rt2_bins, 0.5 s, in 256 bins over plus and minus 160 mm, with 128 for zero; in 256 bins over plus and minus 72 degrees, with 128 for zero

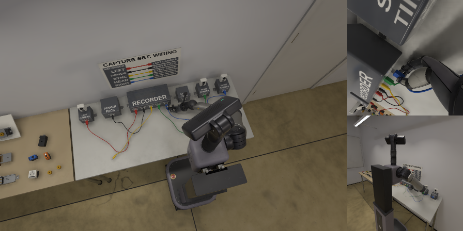R 491 90 40, 33 94 -4, -1 -4 -100, 6, tips 13 30 104, 21 48 105, 6 49 105, -8 36 47. Base. Camera -156 229 1514, 36 -10 -93, -24 -97 1

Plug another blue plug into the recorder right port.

0 135 128 129 128 128 128 255 129 132 126 128 126 127 127 126 127 128 128 128 128 128 128
